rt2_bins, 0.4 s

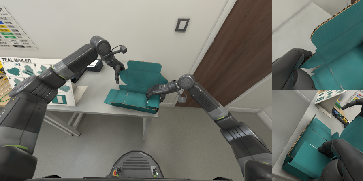R 436 -112 907, 4 13 -99, 22 97 13, 57, tips 14 10 125, 22 83 125, 5 81 125, -12 86 122, -27 86 108. L 529 99 1004, -37 -11 -92, -90 28 33, 85, tips 15 3 124, 21 -97 125, 4 -97 125, -13 -97 122, -28 -97 106. Base. Camera 92 1 1384, 67 1 -75, 1 -100 0

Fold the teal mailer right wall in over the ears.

0 128 127 122 123 130 129 148 129 129 128 128 128 128 128 128 128 127 128 128 128 128 128 127 128 128 128 128 128 33 128 128 128 128 129 128 128 128 128 128 128 128 128 128 128 128 128 128
